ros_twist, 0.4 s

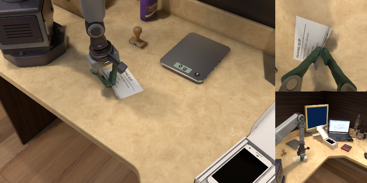R 256 -235 21, 10 4 -99, -92 -38 -11, 1. Camera 269 -914 693, 8 68 -73, 99 -12 -1

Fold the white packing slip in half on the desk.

twist: {linear: {x: 0.002, y: 0.000, z: -0.010}, angular: {x: -0.08, y: 0.22, z: 0.00}}
gripper: {position: 0.000}
